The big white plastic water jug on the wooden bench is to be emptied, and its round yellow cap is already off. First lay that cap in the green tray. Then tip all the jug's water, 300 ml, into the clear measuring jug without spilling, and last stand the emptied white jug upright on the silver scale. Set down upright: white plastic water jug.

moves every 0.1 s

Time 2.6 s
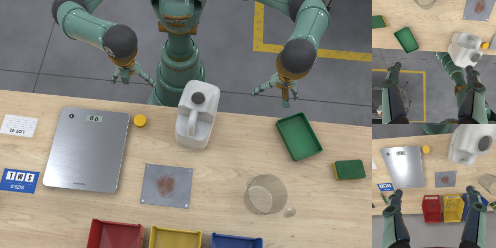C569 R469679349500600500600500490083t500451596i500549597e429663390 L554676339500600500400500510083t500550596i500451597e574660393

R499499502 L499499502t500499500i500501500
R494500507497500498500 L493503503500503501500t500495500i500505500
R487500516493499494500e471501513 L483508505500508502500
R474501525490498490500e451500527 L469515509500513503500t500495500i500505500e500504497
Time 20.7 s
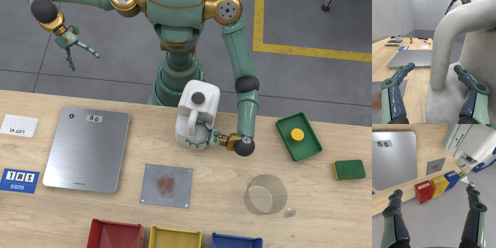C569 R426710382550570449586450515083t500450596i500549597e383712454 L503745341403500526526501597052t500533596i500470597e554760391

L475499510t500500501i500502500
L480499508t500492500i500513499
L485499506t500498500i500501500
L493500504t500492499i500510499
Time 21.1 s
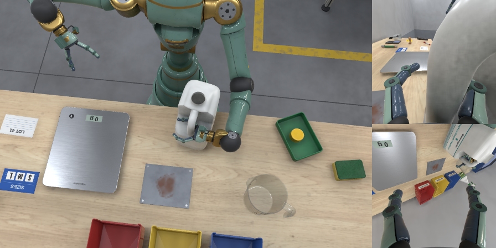C569 R426710382550570449586450515083t500450596i500549597e383712454 L494745344403500525525500597040t500528597i500477596e551763391

Lt500502500i500494501
Li500495500
L501499501t500505500
hold
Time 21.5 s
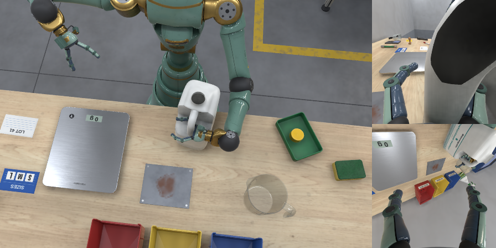C569 R426710382550570449586450515083t500450596i500549597e383712454 L493745344403500525525500597046t500529597i500472597e550763392

Lt500502500
Lt500501500i500499500
Lt500499500
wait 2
Lt500496501i500501501
Lt500484503i500506503
Lt500469502i500514506
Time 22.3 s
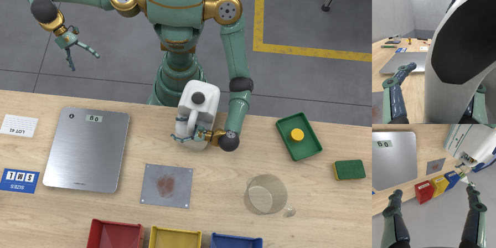C569 R426710382550570449586450515083t500450596i500549597e383712454 L493745344403500526526500597043t500526598i500472598e550763392

Lt500457495i500519505
Lt500457487i500519503
hold
Lt500483489
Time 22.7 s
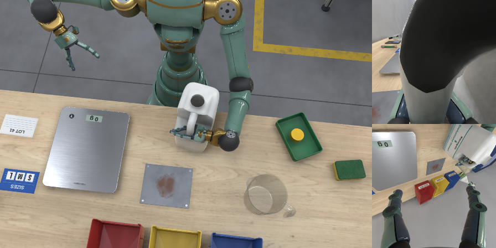C569 R426710382550570449586450515083t500450596i500549597e383712454 L493745344403500525525500597000t500487595i500481604e550763392

Lt500486490i500513499
Lt500485489i500515498
L502494501t500484488
L502485501t500483487i500520497
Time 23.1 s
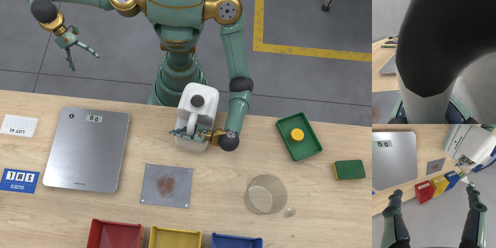C569 R426710382550570449586450515083t500450596i500549597e383712454 L493744344403500525525500597000t500485594i500479604e551763392

L502475501499499501500t500483486i500521497
L501469501497497501500t500482484i500522496
L504465499495493501500t500481483i500524496
L511461496492489501500t500480481i500527494
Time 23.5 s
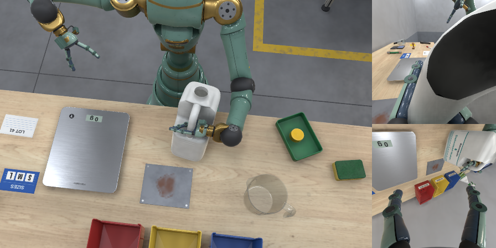C569 R426710382550570449586450515083t500450596i500549597e383712454 L494732343402499520520506598000t500484594i500479604e552760390

L517461493490486501500t500479480i500528494
L521464492490485501500t500478479i500529494
L523467491490485500500t500477477i500531492
L524469491490485499500i500533492
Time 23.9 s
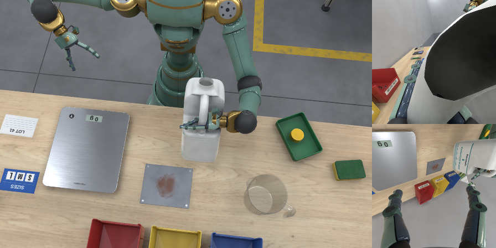C569 R426710382550570449586450515083t500450596i500549597e383712454 L502717339400499499499522598000t500483593i500479604e557756388

L524471491490485499500i500535491
L523474490489485498500t500477476i500536490
L523477490489485497500i500538488
L524478490490485497500i500540487
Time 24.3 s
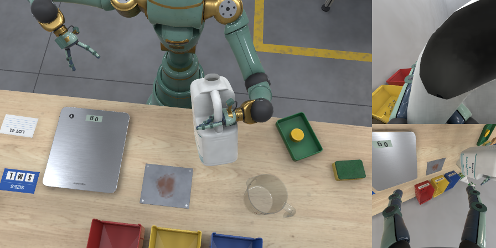C569 R426710382550570449586450515083t500450596i500549597e383712454 L512706334403499477478538590000t500483593i500479604e563751388

L524481490490485497500t500477475i500541486
L524482490490485496500i500541486
L523484490490485495500t500476474
L523485489490485494500t500476473i500541485
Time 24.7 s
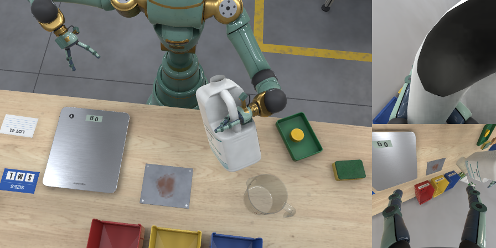C569 R426710382550570449586450515083t500450596i500549597e383712454 L523699329410498456461553576000t500483593i500480604e568747389

L524487489491486494500t500476472i500542485
L525488488491486494500
L526491488492485493500i500542484
L524492489492485493500t500475471
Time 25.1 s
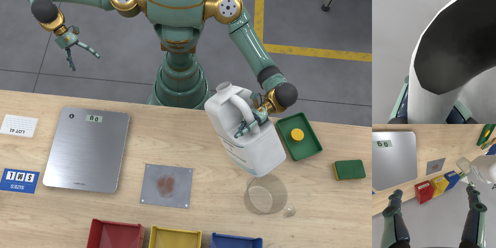C569 R426710382550570449586450515083t500450596i500549597e383712454 L534694323422498437452566558000t500483593i500480604e572744390

L523494489492486492500i500543484
L524496489493487492500i500543483
L524497490494487492500
L523497491494487492500
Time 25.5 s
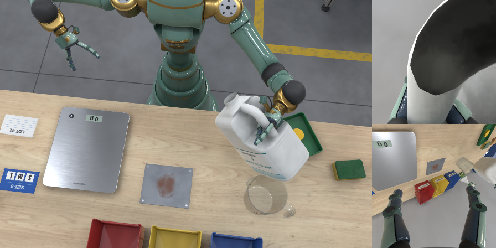C569 R426710382550571449586450515083t500450596i500549597e383712454 L544693317436498423450577539000t500483594i500480604e575742391

L522497491494487492500
L522499490495487492500
L522500490496488491500
L522500491496488491500
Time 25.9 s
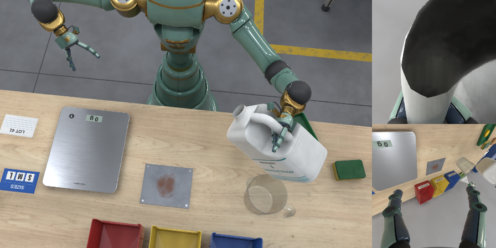C569 R426710382550571449586450515083t500450596i500549597e383712454 L554693312452497413453585523000t500483594i500480604e578740393

L522501492496488491500
L521502493497488491500
L521503493498489491500
L521504493498489491500
